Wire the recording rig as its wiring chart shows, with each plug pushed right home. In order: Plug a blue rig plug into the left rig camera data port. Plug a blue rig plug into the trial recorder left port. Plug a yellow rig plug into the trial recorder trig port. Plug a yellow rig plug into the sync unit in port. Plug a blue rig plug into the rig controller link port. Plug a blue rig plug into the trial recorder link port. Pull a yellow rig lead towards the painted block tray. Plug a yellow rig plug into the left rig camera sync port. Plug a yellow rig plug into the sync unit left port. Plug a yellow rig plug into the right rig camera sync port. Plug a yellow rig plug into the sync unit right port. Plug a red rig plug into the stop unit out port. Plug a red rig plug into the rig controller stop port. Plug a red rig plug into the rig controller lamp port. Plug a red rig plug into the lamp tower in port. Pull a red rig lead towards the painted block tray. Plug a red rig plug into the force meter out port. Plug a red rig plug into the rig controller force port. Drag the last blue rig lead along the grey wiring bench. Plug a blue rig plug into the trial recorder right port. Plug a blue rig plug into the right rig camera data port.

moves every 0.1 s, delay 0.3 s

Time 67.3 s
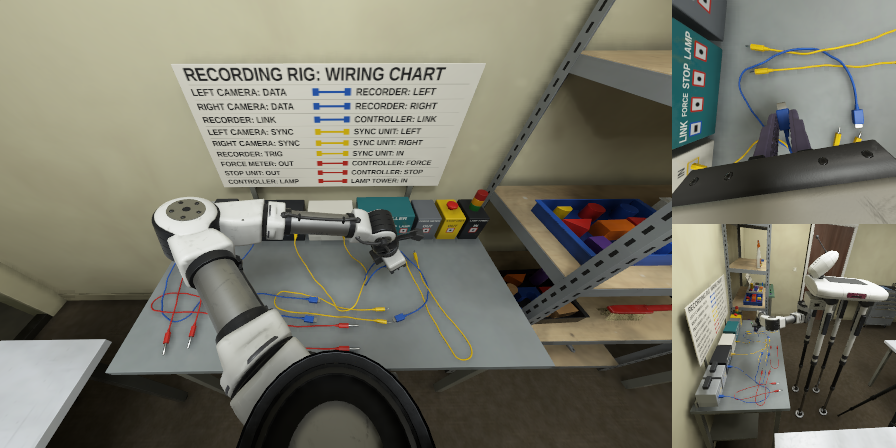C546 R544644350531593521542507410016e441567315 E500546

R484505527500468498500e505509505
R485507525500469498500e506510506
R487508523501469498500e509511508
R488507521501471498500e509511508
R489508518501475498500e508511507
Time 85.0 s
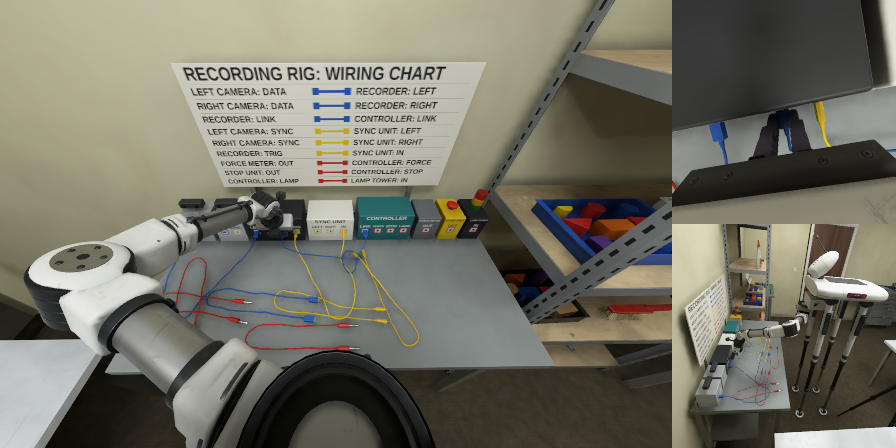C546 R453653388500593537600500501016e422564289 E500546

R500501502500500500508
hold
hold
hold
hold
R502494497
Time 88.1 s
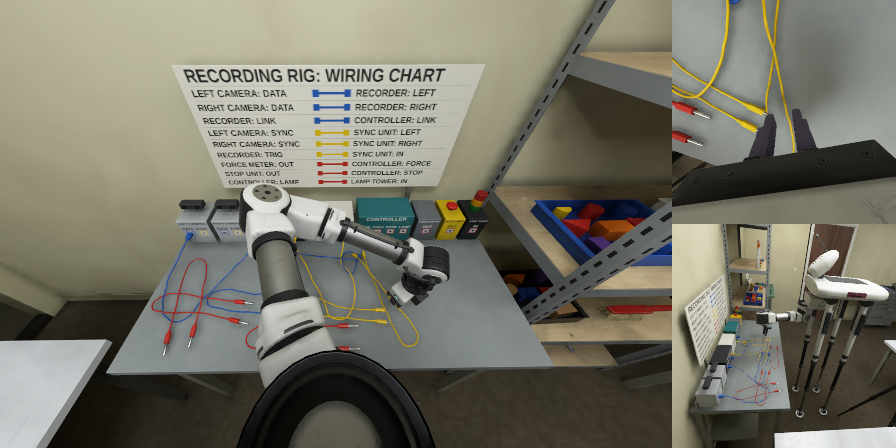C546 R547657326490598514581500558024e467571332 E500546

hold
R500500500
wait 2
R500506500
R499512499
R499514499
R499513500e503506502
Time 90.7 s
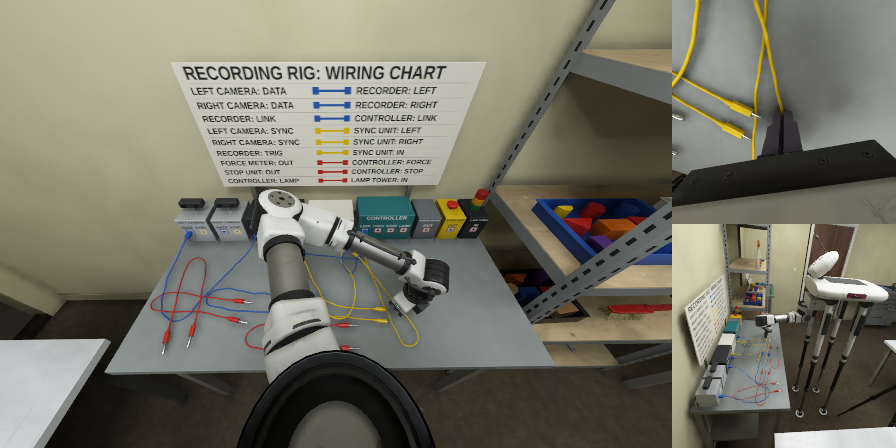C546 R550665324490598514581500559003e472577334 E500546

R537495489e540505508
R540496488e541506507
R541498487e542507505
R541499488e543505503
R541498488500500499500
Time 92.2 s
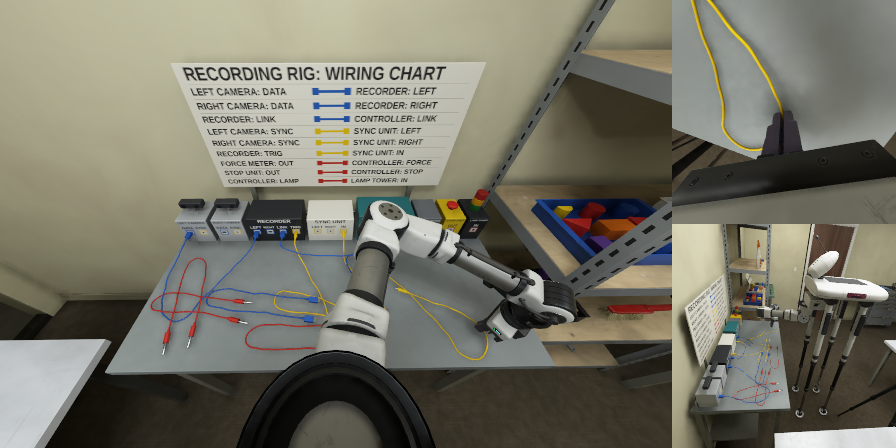C546 R604663308490598514581500559003e527585335 E500546

R506503498
hold
hold
hold
hold
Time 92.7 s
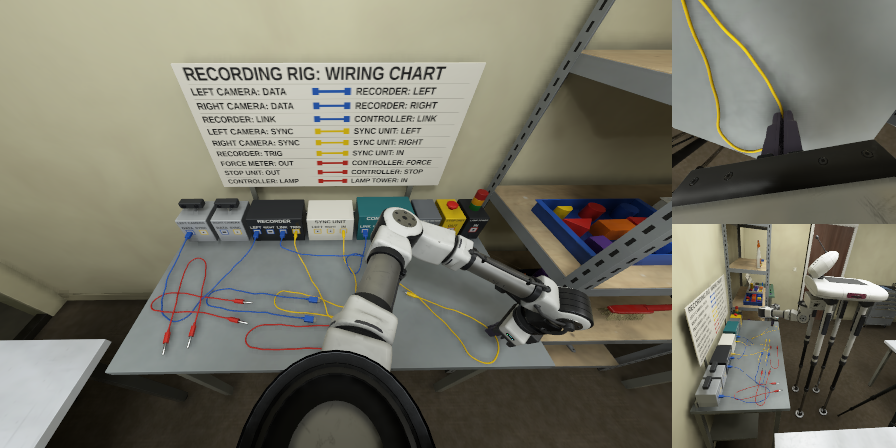C546 R610665307490598515581500559003e534588332 E500546

hold
R500500500499500500521
hold
hold
hold
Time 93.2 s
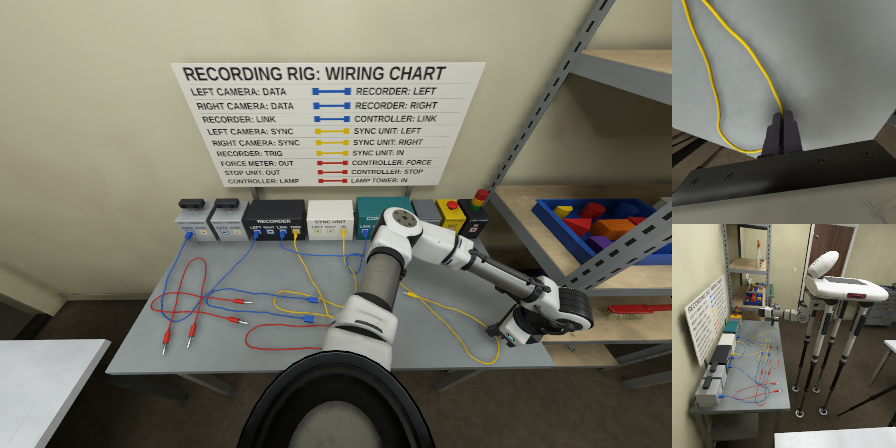C546 R610665307490598515581499559003e534588332 E500546

hold
hold
R500494501e502494500
R500483501e499487502
R500470504e497483503
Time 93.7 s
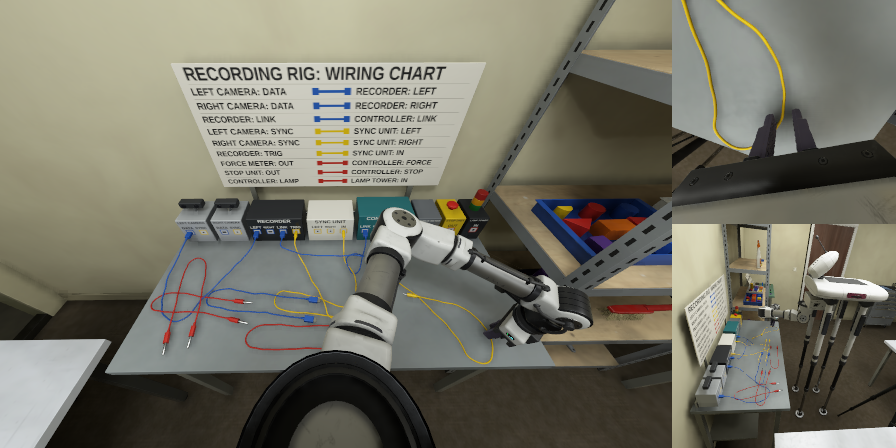C546 R610665307490599514581500559024e534588332 E500546

R500461507e496480503
R500457511e495478503
R499458514e495477503
R499465515
R500471514
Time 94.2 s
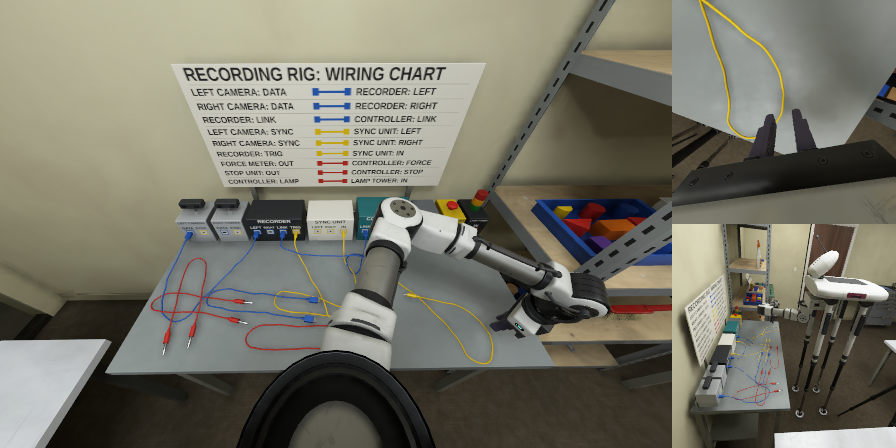C546 R610652309490599514581500559024e533582333 E500546

R500478512
R500485509
R500492506
R500497502
hold
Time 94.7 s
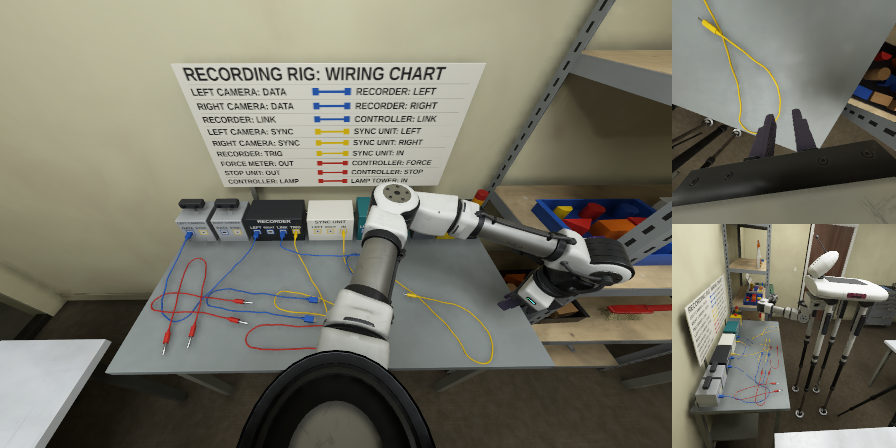C546 R610636315490599514581500559024e530573335 E500546

hold
R500500500
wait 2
R490502506501500501504
R479505513e479499506
R467506520501499501500e468497508
R460506525502498501500e462498508
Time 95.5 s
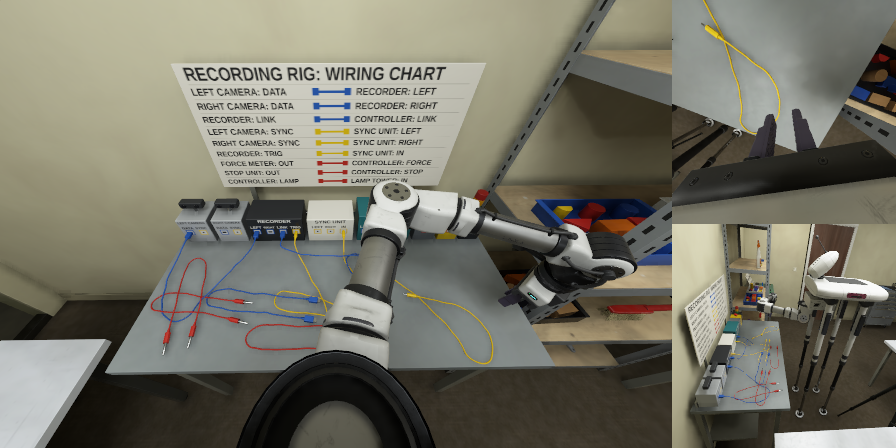C546 R610635316490599514581500559024e529572335 E500546

R453506528503497502500e456497507
R449507531504496503500e453495505
R446508532504496504500e454495502
R446508532504497504500e452497500
R447509532504497504500e453498498
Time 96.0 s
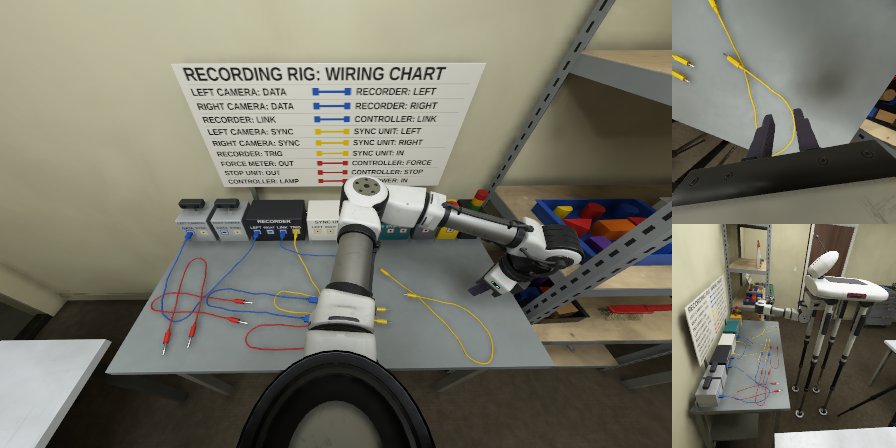C546 R593638327488598517580500561028e513571338 E500546

R448509532504496504500e456495495
R449512530505496504500e460495493
R451513529505496504500e464497492
R457514525505496504500
R464516521504496505500
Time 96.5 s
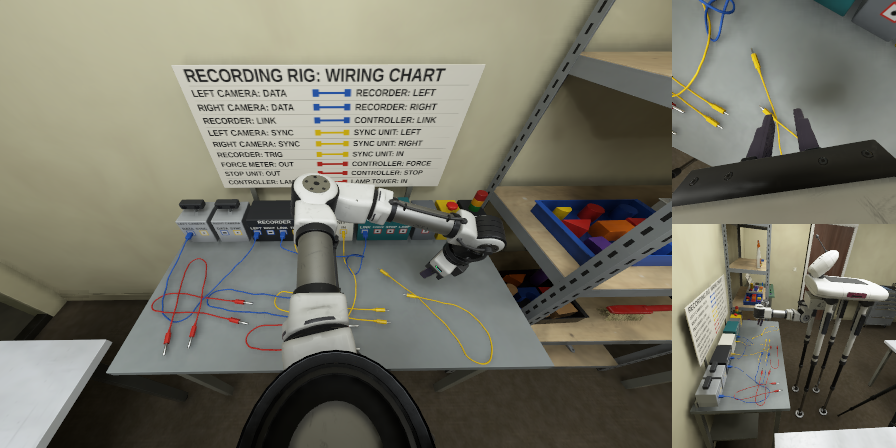C546 R566642343481595523576500565028e489569338 E500546

R474518516503497504500
R481518512502498503500
R489516507
R494512503e499503500
R498507501
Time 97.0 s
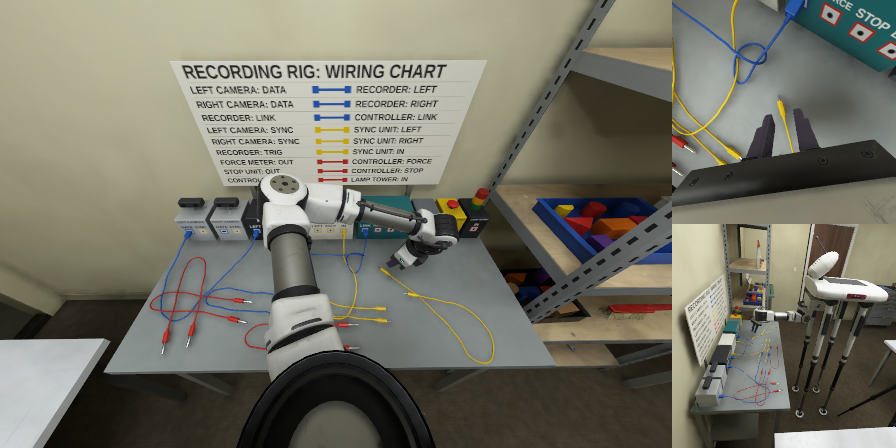C546 R546649355472592528571500570028e475569335 E500546

hold
hold
hold
hold
R501507496500499500500
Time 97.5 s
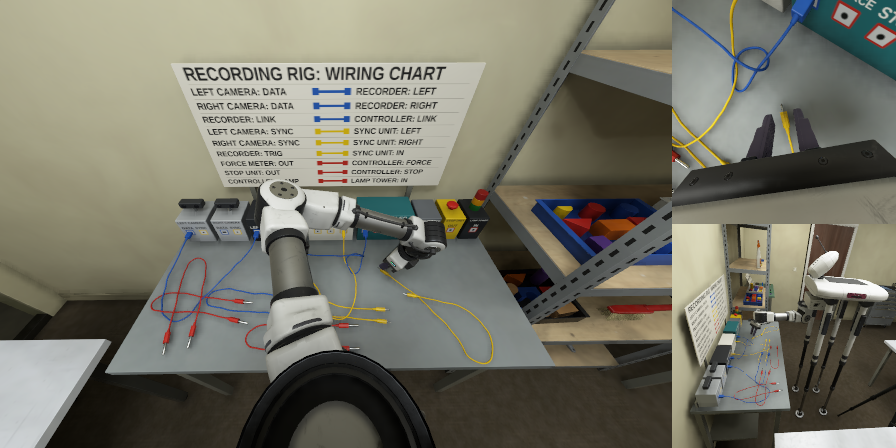C546 R543655357471591528571500571028e474571335 E500546

R502515494500498500500
R503519494500498500500
R502518497
R501515499
R500512499e501505502
R500507500e501500501
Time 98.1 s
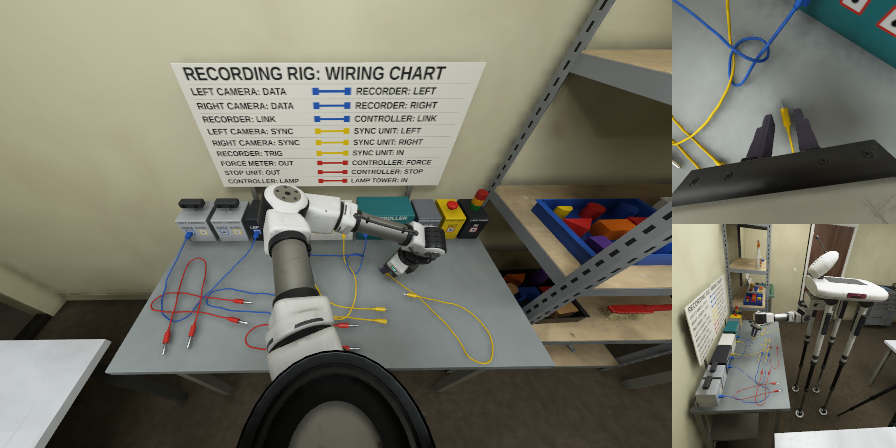C546 R543660355470591528569500572028e476575335 E500546

hold
R500500500
hold
hold
R500500500500499500472
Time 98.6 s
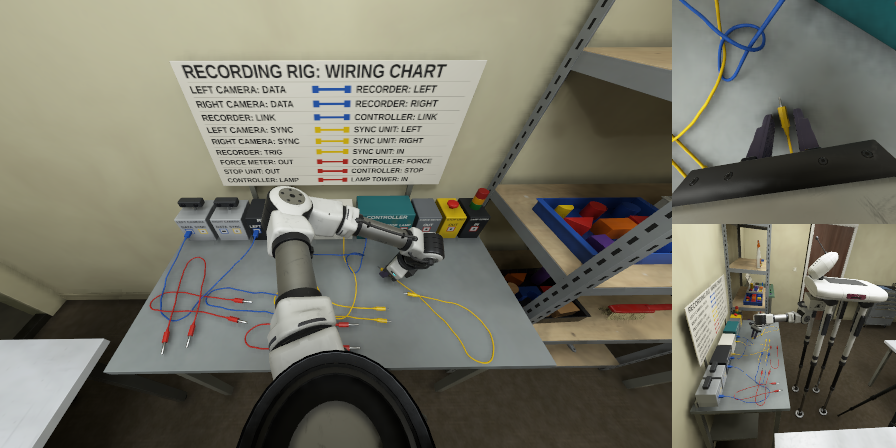C546 R543663355471591528569500572028e477576335 E500546

hold
hold
hold
hold
hold
R499499500
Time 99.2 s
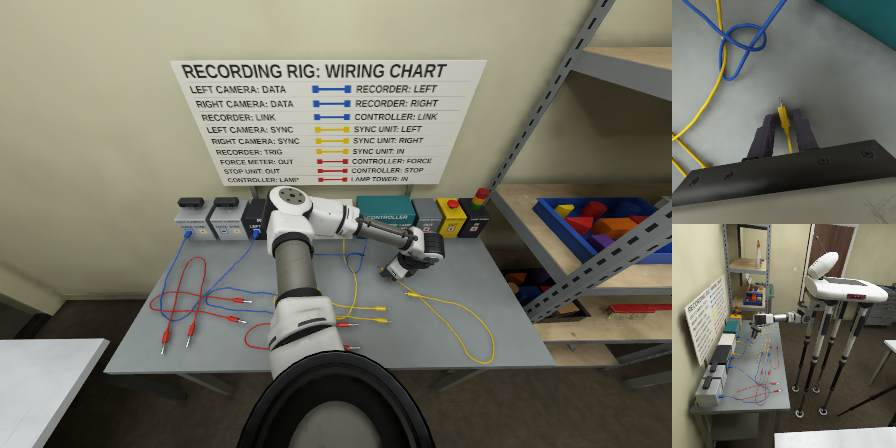C546 R543663355470591528569500573019e477576335 E500546

R497491500
R492482501500501500500
R481475503500502500500
R468473505500504500500e466475486
R454475506500507500500e452471477
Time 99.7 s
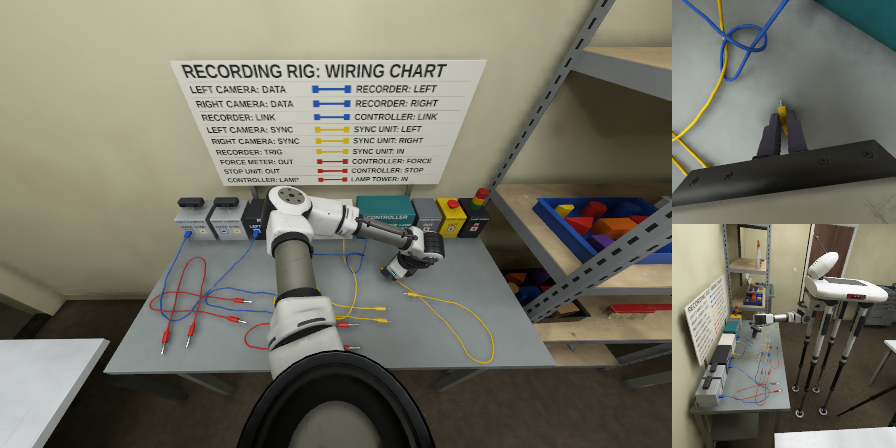C546 R543662355470591528569500573010e476575335 E500546

R445478507500509500500e445473469
R439482508500510500500e444477462
R437485508500510501500e446477457
R437489507500510501500e450480453
R437491507500509500500e455482450
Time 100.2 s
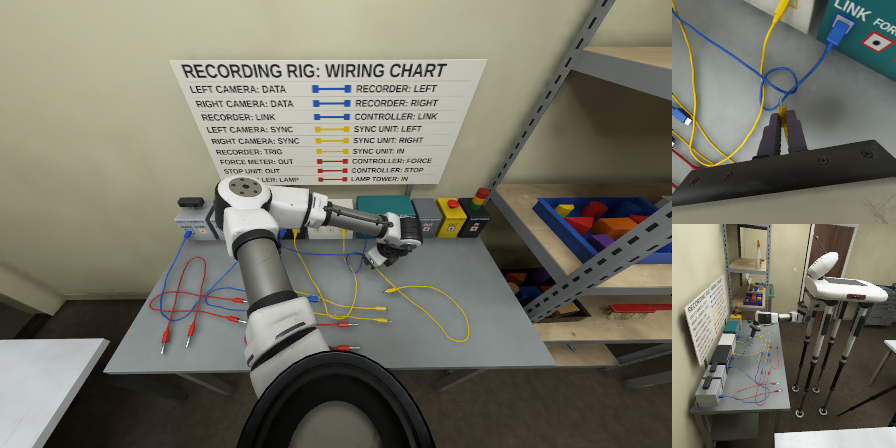C546 R525650357474591531575500566010e457564326 E500546

R436493507500508500500e460484448
R435494507500508501500e465487448
R435495507500508501500e471489449
R435495507500507500500e476490451
R436497507500507500500e481492455
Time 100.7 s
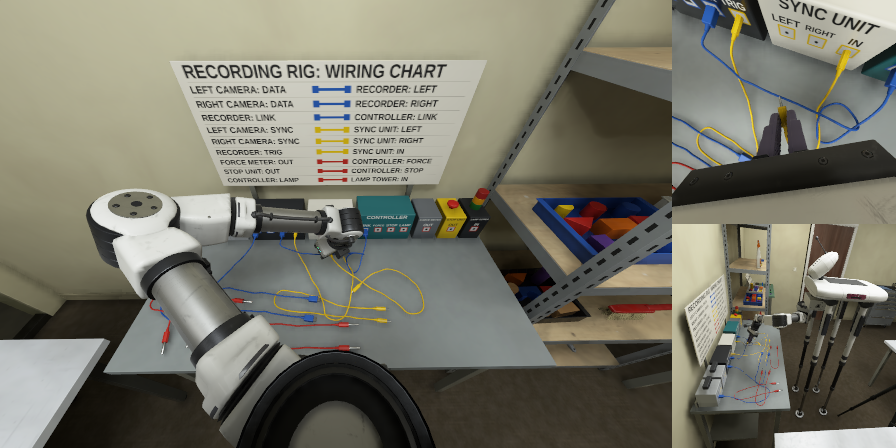C546 R493644361479592534585500552010e432554302 E500546

R436498506500508500500e485495458
R436499506500508501500e488498463
R435499506500508501500e490500467
R435500507500508500500e491504472
R436501507500508500500e492508477
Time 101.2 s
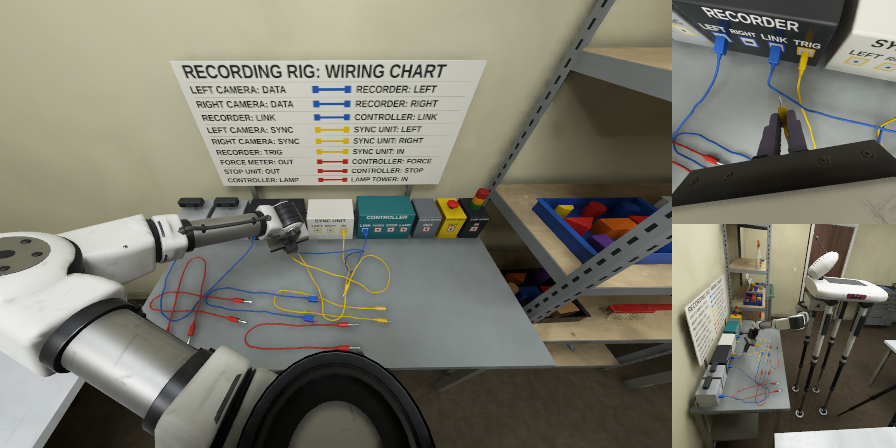C546 R460642365484592537592500540010e420549278 E500546

R436502506500508500500e493512482
R436503506500508501500e493516486
R436504506501509501500e493522490
R437505507501509500500e493528494
R438507507500510500500e495530499
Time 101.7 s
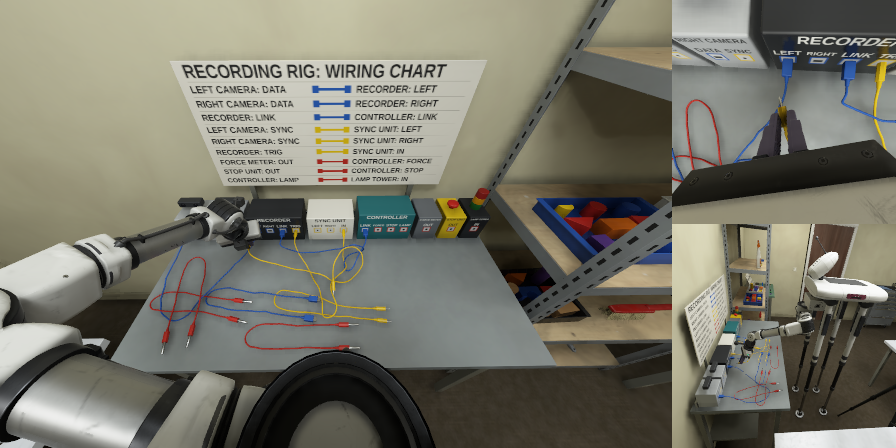C546 R427642368489592539596500527010e416552264 E500546

R441507508500511501500e497531506
R448509509500510501500e499531513
R455510510500508501500e501529519
R465510512500506501500e503524523
R474510514501504501500e505518523
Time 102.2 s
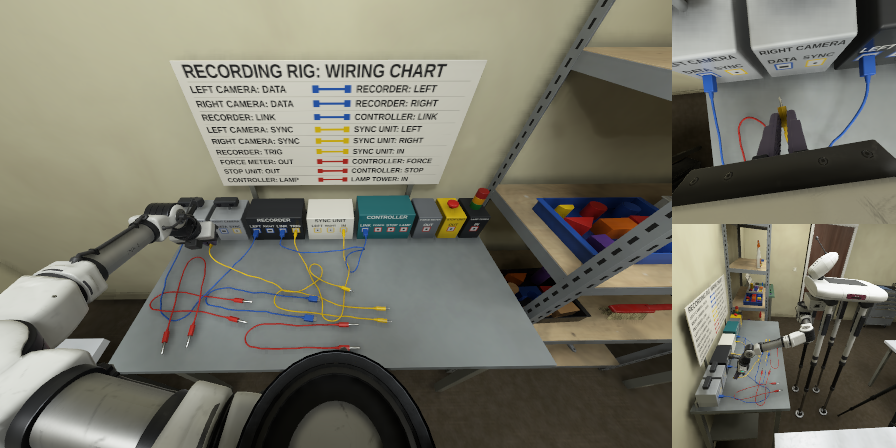C546 R395645372496591540599500510010e413566263 E500546

R485509514
R493506511
R499503507
R500501502500500500500
hold
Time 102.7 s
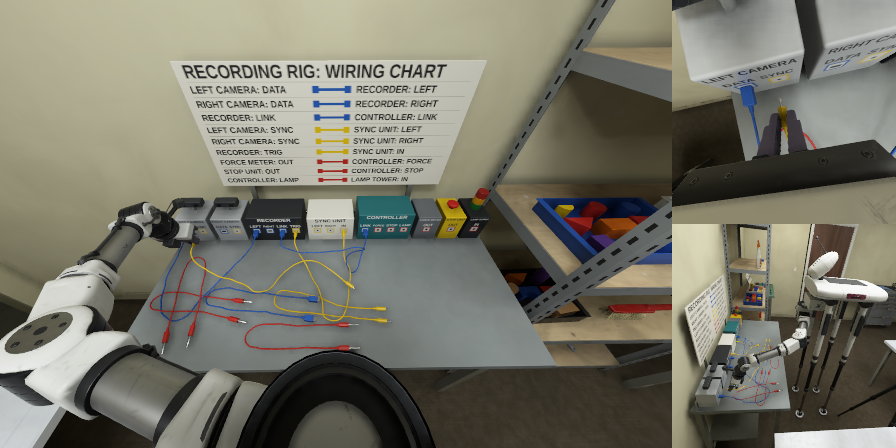C546 R378651378500591541600500501010e415578273 E500546

hold
hold
hold
hold
R502499502499501500500
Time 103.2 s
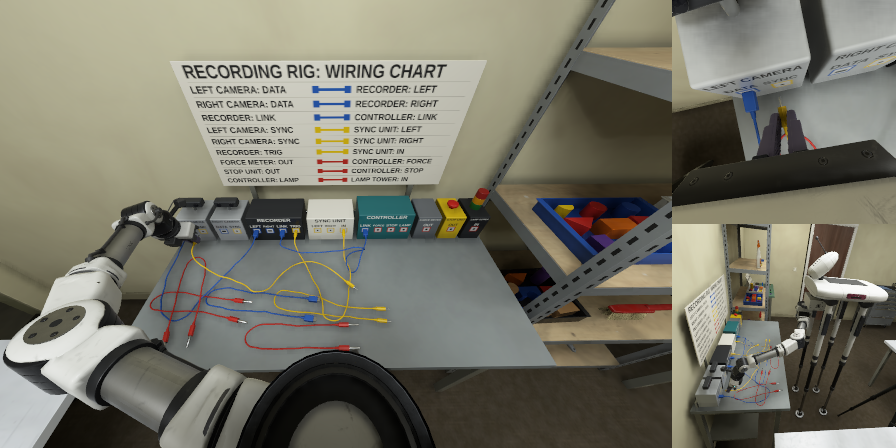C546 R378652379500591541600500501010e415579275 E500546

R503499504
R504500506499501500500
R504500506499501500500
R503500506
R501500505
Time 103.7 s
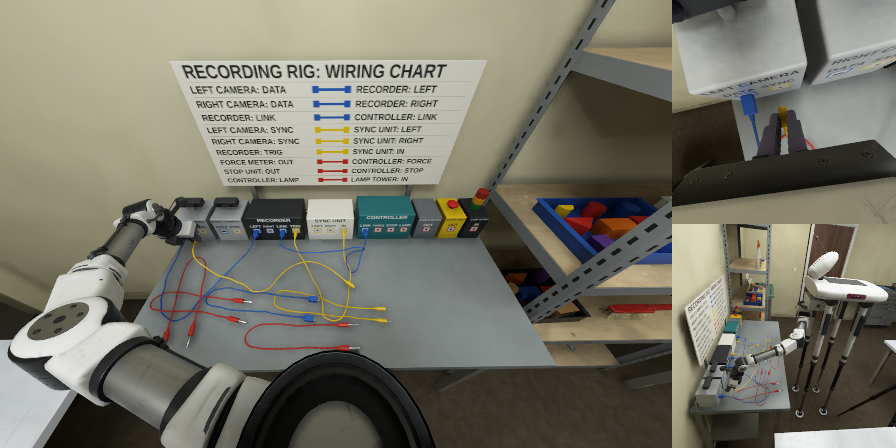C546 R379651380500592540600500500010e416579276 E500546

R500500505
R500500505
R500500506
R500500507
R501500509
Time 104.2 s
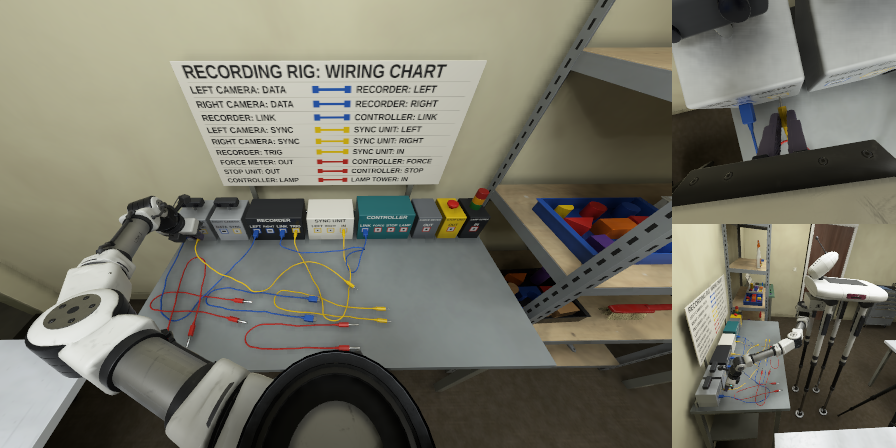C546 R380651383500592540600500499010e417579279 E500546

R501500510
R501500510
R501501511
R501501511
hold
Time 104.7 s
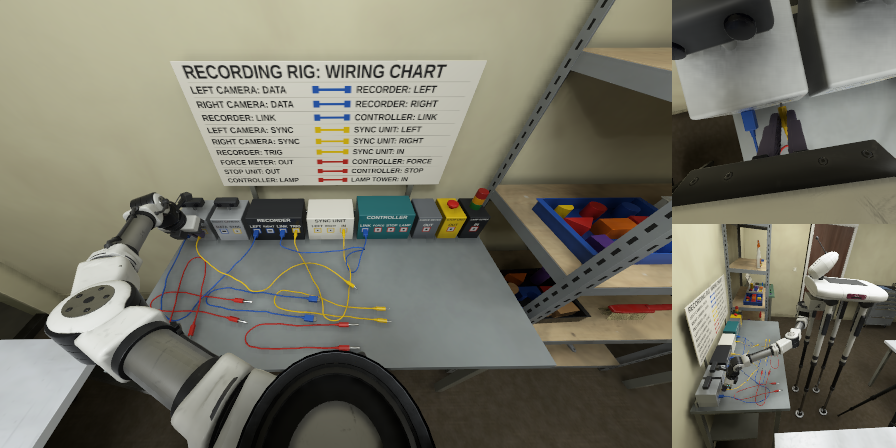C546 R380651386500592538600500499010e418580283 E500546

R501500504
R501500501
hold
R501500501
hold
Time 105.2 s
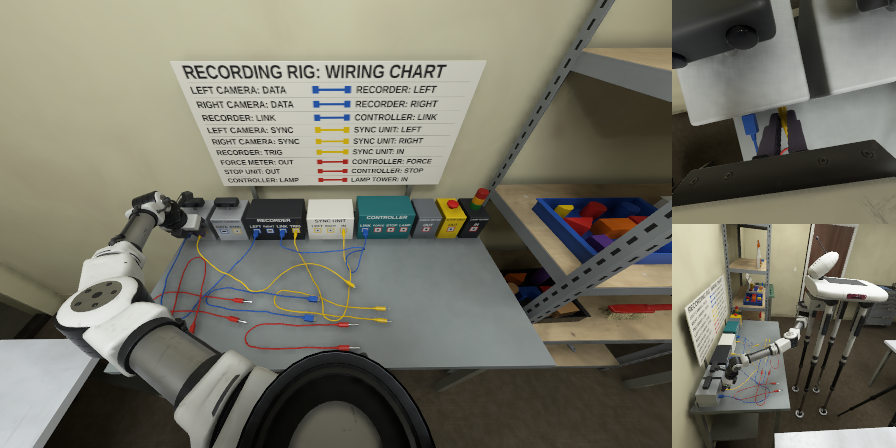C546 R380652387500592538600500499010e419581285 E500546

hold
R501500501500500500518
hold
hold
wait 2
R500500500
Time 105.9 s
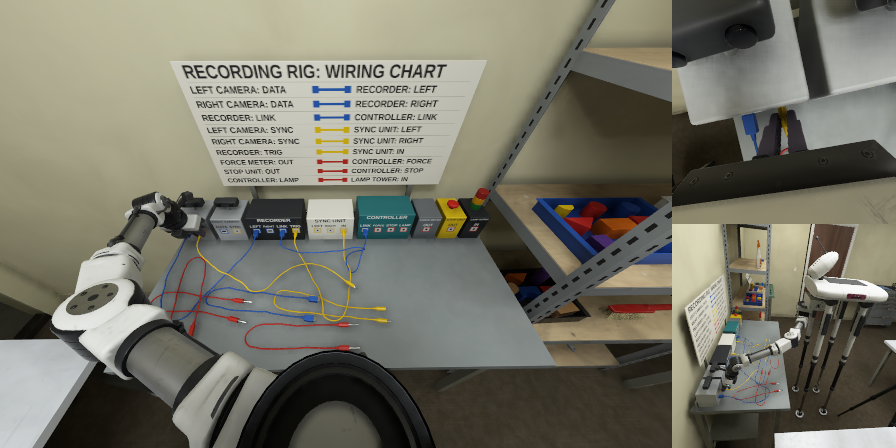C546 R380652387500592539600501500010e419581284 E500546

R501494497
R505483493500501500500
R514476488500506500500e491481479
R526475484500513500500e491479473
R538481482500521500500e491486473
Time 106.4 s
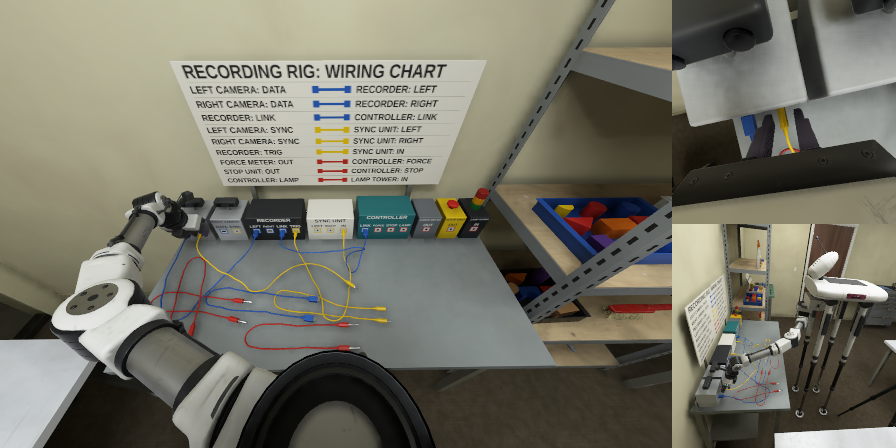C546 R380651387500592539600500499028e419580284 E500546

R545486482500526500500e493491474
R549491482500529499500e495495477
R551495482500529499500
R554497482500529499500
R556499482500528500500e498500487
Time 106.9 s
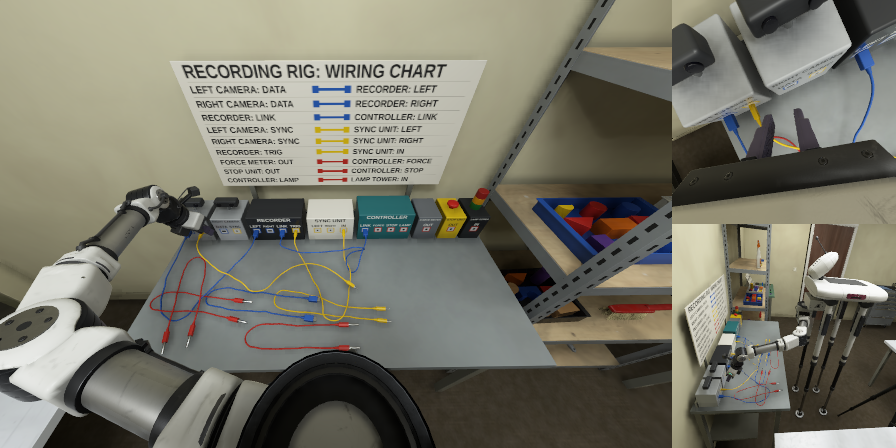C546 R395640379509592538596501474028e414572271 E500546

R558499482500527500500e498499492
R559500482499526500500e499501494
R559500483499525499500e500501500
R559505483499525499500e500504502
R559503484500525499500e501501506
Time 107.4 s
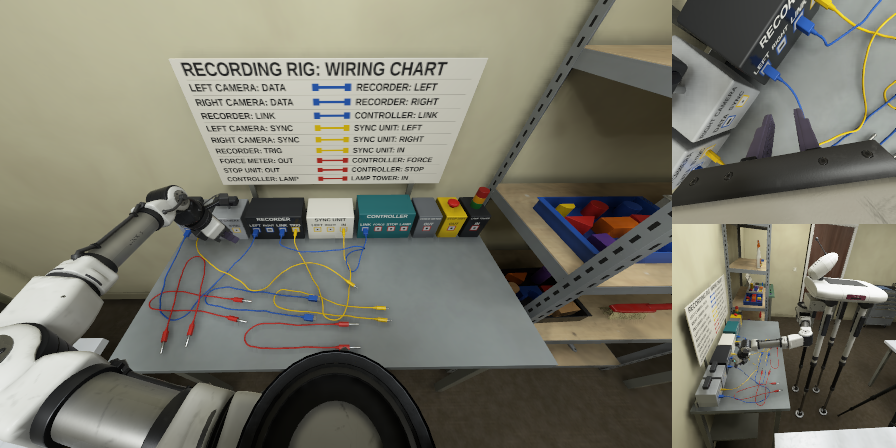C546 R422638370526592529573501431028e413571263 E500546

R560503483500524499500
R559505482500524500500
R559503484500524500500e503504516
R558506484500525500500e505502522
R557507483499525499500e506502525
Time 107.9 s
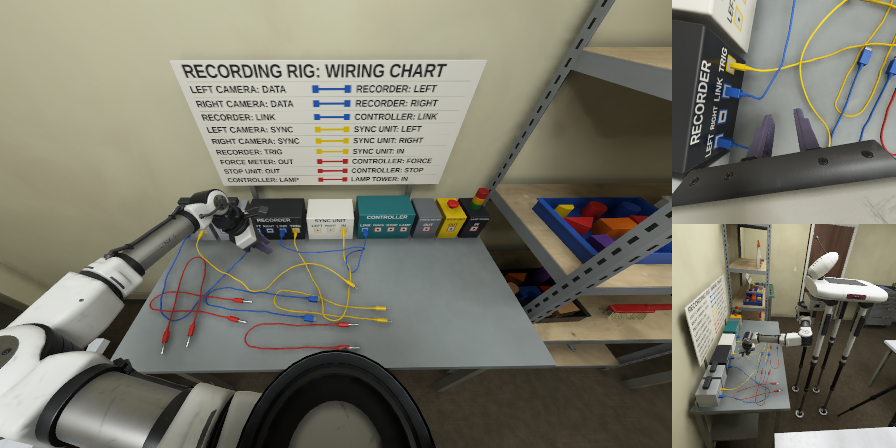C546 R452639361537592515537500407028e413572265 E500546

R555508483499526499500
R554507484500527500500
R552509485500527500500e512507534
R548509486500527500500e516506537
R543510487500526499500e516509534
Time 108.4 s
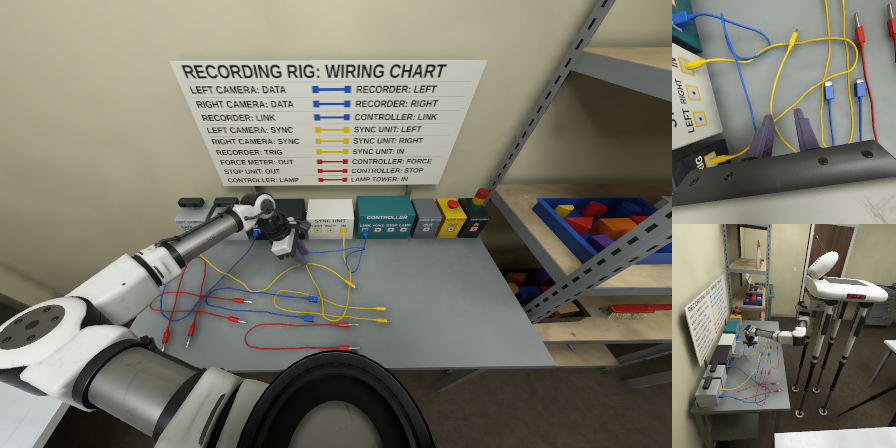C546 R481643352540592497493500400028e415575275 E500546

R538510488500523499500e517508532
R532512490499519500500
R527512492500514500500
R520513494500509500500
R512512496
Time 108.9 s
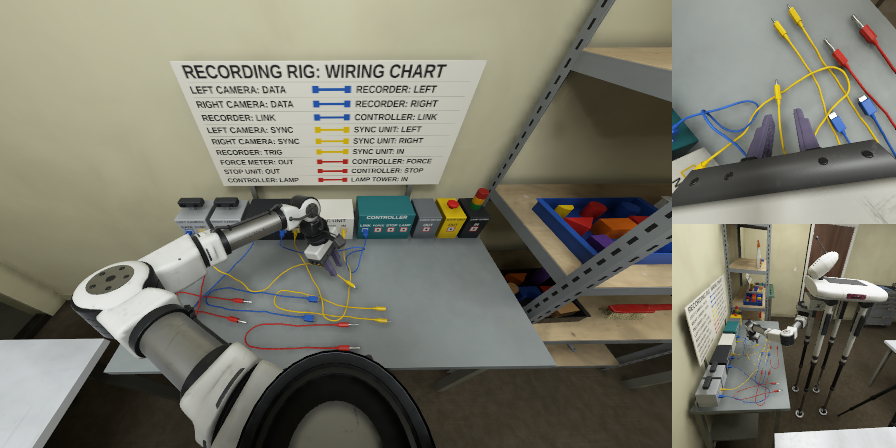C546 R505647345535591480449500414028e423579292 E500546

R506509499
R502505500
hold
hold
hold
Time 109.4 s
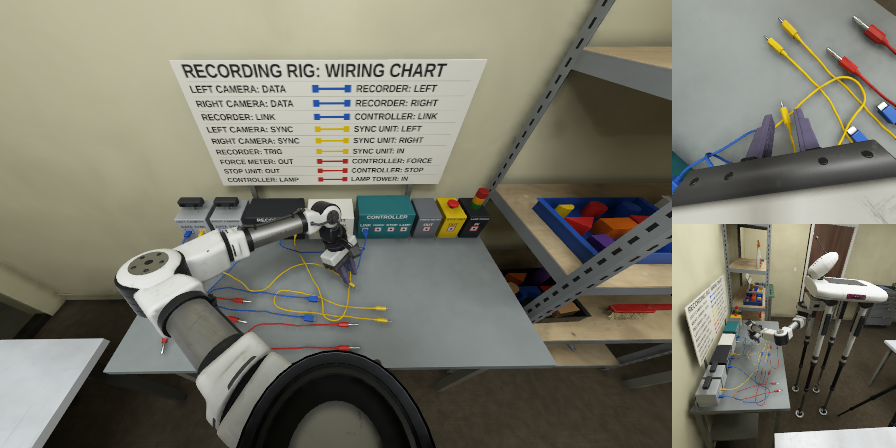C546 R514653342531591474437500422028e428582300 E500546

hold
R499505500504496505500e501491501
R499511500508493510500e502483504
R500515500509492512500e504485507
R500518500507493510500e504493507
R500515501
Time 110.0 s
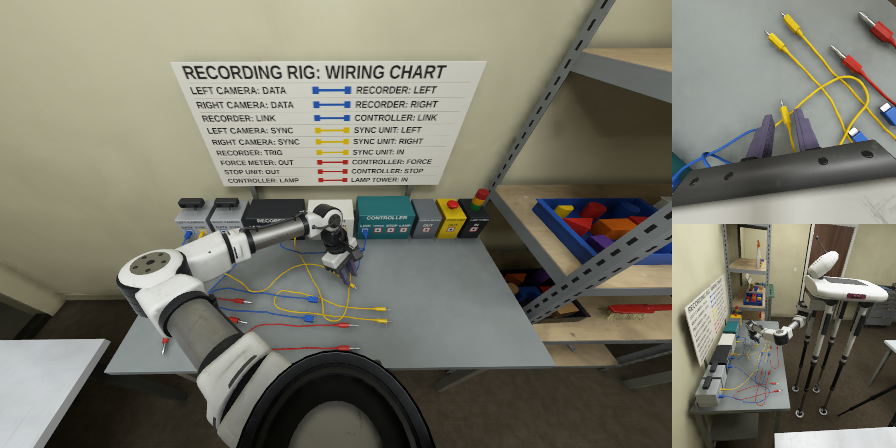C546 R514656342528593479440500420028e428584300 E500546

R499513500501499502500
R500507500
hold
hold
hold
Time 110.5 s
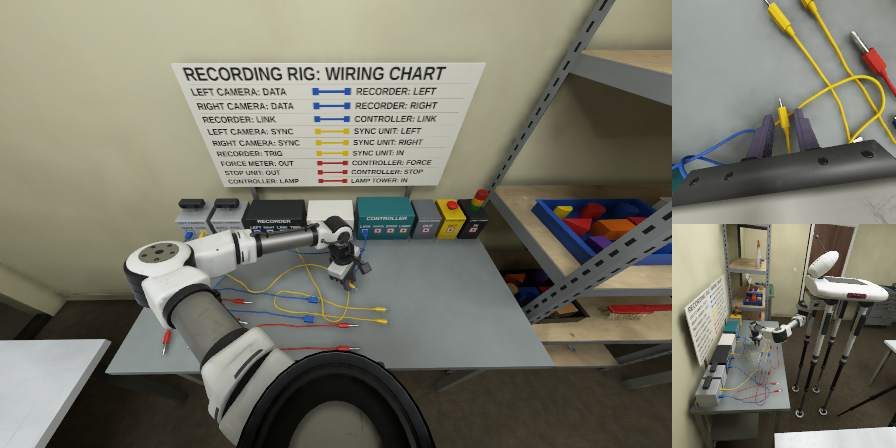C546 R514664342519598488446500416028e430580303 E500546

hold
R500500500500500500472
hold
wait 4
R500495501
R499486501
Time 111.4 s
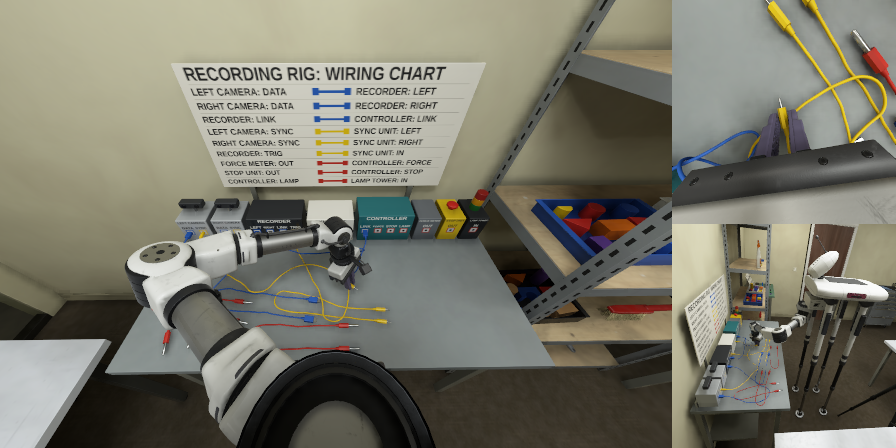C546 R514664342519598488446500416011e430581303 E500546

R497477503500496500500
R494471507500489499500
R492471511499481498500
R491475513499474497500e492488487
R489481515499470497500e490489485
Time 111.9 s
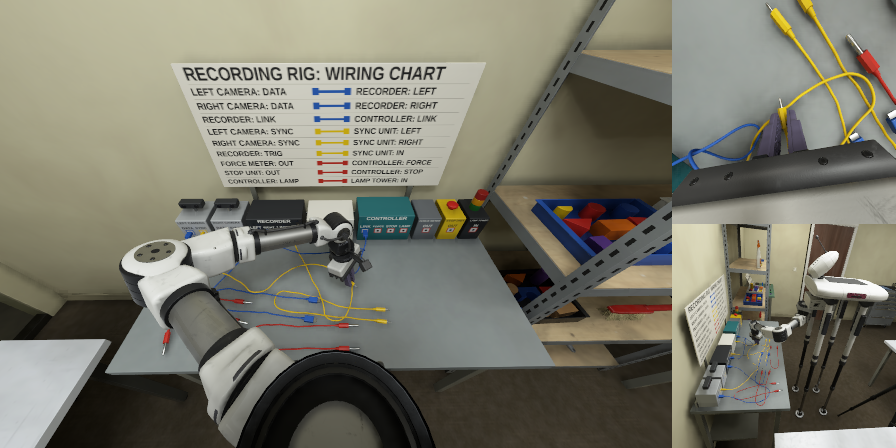C546 R513659343519598489448500415010e429578302 E500546

R488485516499469497500e491492485
R486488517500469497500e491495484
R485491518500469497500e491496485
R484490519501469497500e492496486
R483494519501469497500e493495487
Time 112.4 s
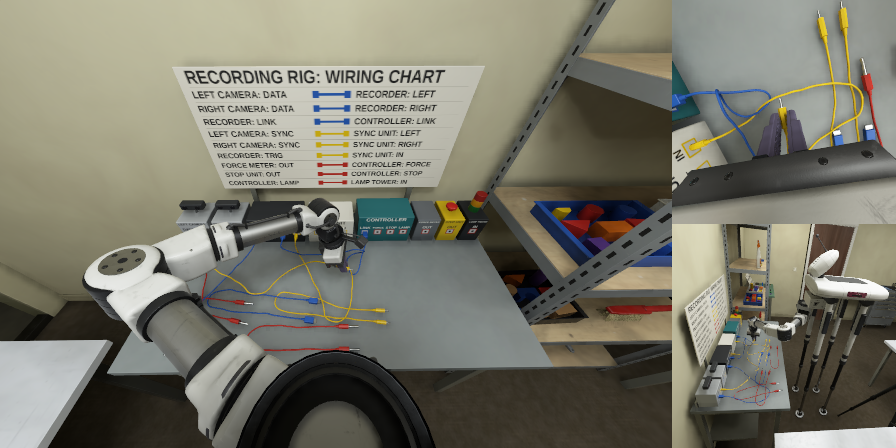C546 R508648350526596497490500400010e424574295 E500546

R482499518501469497500e495497489
R481499519502468497500
R481499519502468498500
R482502517502469498500
R483504517502469498500e498499496
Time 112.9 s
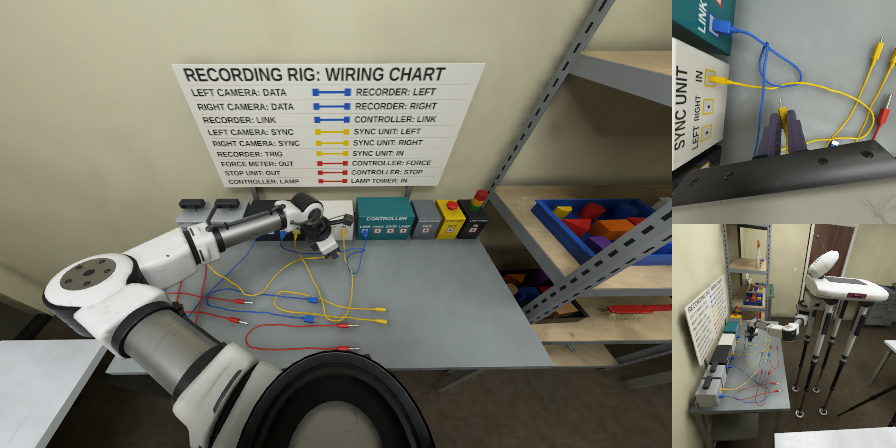C546 R500644359528595513544500410010e421571288 E500546

R483506516503468498500e500500499
R484506515503469499500e501502502
R486507513503470499500e501507503
R487509512503472499500e502509505
R489509512503475499500e504510508
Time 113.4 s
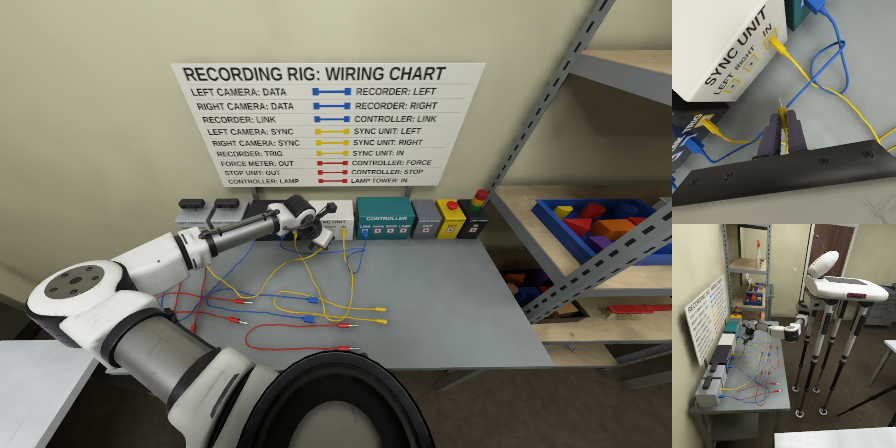C546 R491645368519593531585500448010e419571285 E500546

R491509514502479500500e504509510
R493512515501484500500e506510513
R496511515501490500500
R497508513
R499504509
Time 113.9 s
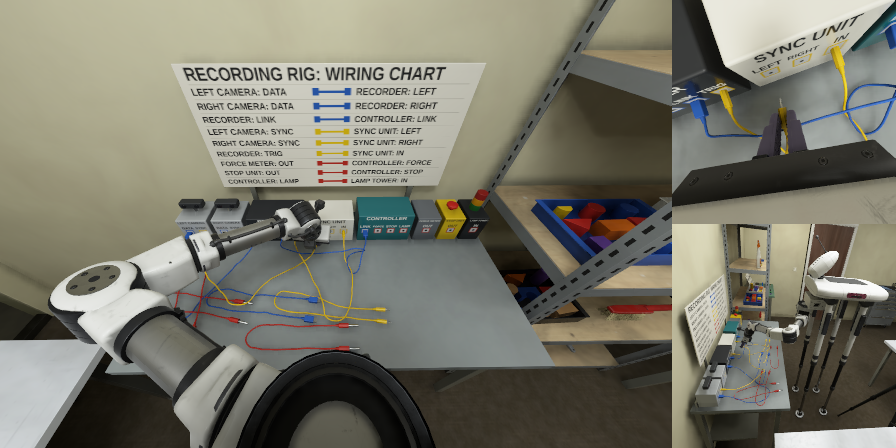C546 R485649375503591540600500491010e421575289 E500546

hold
hold
hold
hold
hold
